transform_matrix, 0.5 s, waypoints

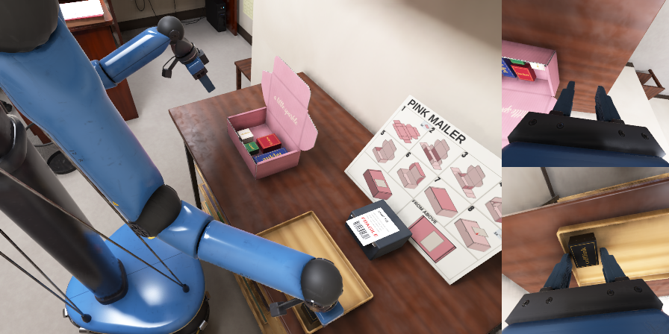R 424 -531 39, 24 1 -97, -3 100 0, 54. L 443 223 158, 43 0 -91, 1 100 0, 40. Base. Camera 172 -641 764, 30 58 -76, 90 -43 3
right matrix: -0.970 -0.027 0.243 0.424 -0.026 1.000 0.010 -0.531 -0.243 0.004 -0.970 0.039; gripper: 0.054
left matrix: -0.905 0.009 0.425 0.443 0.009 1.000 -0.001 0.223 -0.425 0.003 -0.905 0.158; gripper: 0.040
base: 0.000 0.000 0.000

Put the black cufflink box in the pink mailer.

right matrix: -0.969 -0.027 0.246 0.425 -0.026 1.000 0.007 -0.521 -0.246 0.001 -0.969 0.034
left matrix: -0.905 0.008 0.425 0.442 0.009 1.000 0.001 0.224 -0.425 0.004 -0.905 0.158
